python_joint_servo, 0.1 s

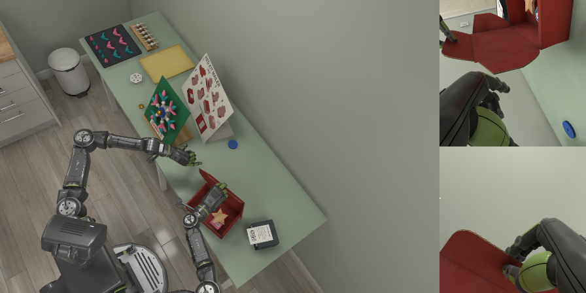R joints 107 28 -110 106 3 -61 108, 624 -15 1117, 76 20 -61, 60 15 79, 0, tips 15 41 123, 24 52 126, 6 53 125, -10 43 56, -22 42 51. L joints 93 60 -95 100 79 -24 -59, 624 225 1035, 86 10 -50, -9 99 4, 72, tips 15 12 123, 16 -106 124, 6 -43 74, -10 -40 66, -21 -39 60. Torso joints 395. Base. Camera 224 -346 2444, 34 34 -88, 82 -57 10
right.servo_j([1.860, 0.486, -1.923, 1.853, 0.055, -1.064, 1.878])
right.gripper.move(0.000)
right.move_thumb(0.015, 0.041, 0.123)
right.move_index(0.024, 0.052, 0.126)
right.move_middle(0.006, 0.053, 0.125)
right.move_ring(-0.010, 0.043, 0.056)
right.move_little(-0.022, 0.042, 0.051)
left.servo_j([1.630, 1.043, -1.655, 1.749, 1.378, -0.411, -1.034])
left.gripper.move(0.072)
left.move_thumb(0.015, 0.012, 0.123)
left.move_index(0.016, -0.106, 0.124)
left.move_middle(0.006, -0.043, 0.074)
left.move_ring(-0.010, -0.040, 0.066)
left.move_little(-0.021, -0.039, 0.060)
torso.move(0.395)
base.move(0.000, 0.000, 0.000)

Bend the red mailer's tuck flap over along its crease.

right.servo_j([1.832, 0.484, -1.928, 1.850, 0.003, -1.076, 1.898])
right.move_thumb(0.022, 0.074, 0.105)
right.move_index(0.018, 0.030, 0.114)
right.move_middle(0.005, 0.035, 0.115)
right.move_ring(-0.010, 0.043, 0.055)
right.move_little(-0.021, 0.041, 0.052)
left.servo_j([1.630, 1.042, -1.655, 1.747, 1.381, -0.411, -1.037])
left.move_index(0.015, -0.106, 0.123)
left.move_middle(0.006, -0.044, 0.074)
left.move_little(-0.021, -0.039, 0.059)
